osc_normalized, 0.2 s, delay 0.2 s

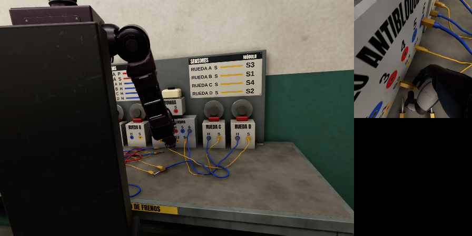R 523 -255 30, 59 35 -73, -32 -73 -60, 7, tips 14 26 91, 15 54 92, 6 36 62, -8 34 55, -18 33 50. Base. Camera -543 -204 423, 97 -11 -22, -13 -99 -7

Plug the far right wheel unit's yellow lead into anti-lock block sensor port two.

[-0.002, -0.003, 0.000, 0.000, 0.000, 0.000, 0.99, 0.000, 0.000, 0.000, 0.003, -0.003, -0.007, 0.000, 0.000, 0.000, 0.000, 0.000, 0.000, 0.000, 0.000, 0.000, 0.000, 0.000, 0.000]
